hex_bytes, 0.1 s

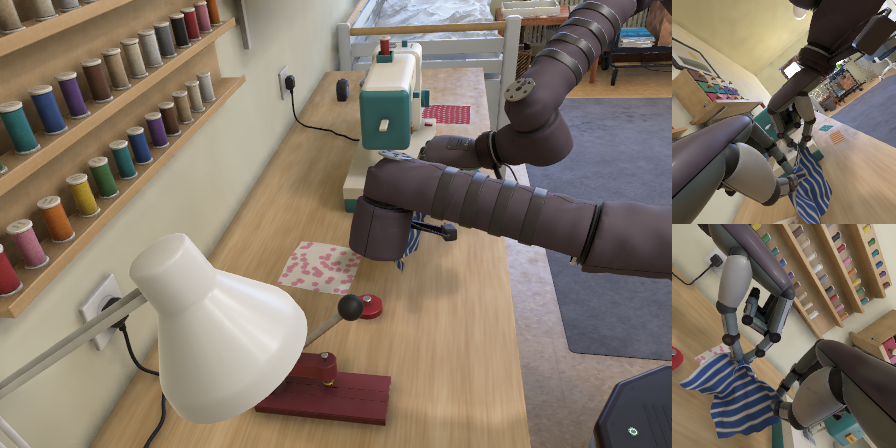R 117 515 870, -36 86 37, -86 -46 21, 0, tips 14 36 140, 16 46 142, 7 38 66, -9 36 57, -23 35 51. L 79 513 795, 10 82 57, -15 58 -80, 0, tips 15 -35 141, 15 -49 141, 7 -38 66, -9 -37 58, -23 -35 52. Camera 674, -5 55 84, 100 8 0

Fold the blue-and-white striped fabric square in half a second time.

8047E9812800800800FF180080080080080080080080080080080080080080080081180F815800800800FFF800800800800800800800800800800800800800800800
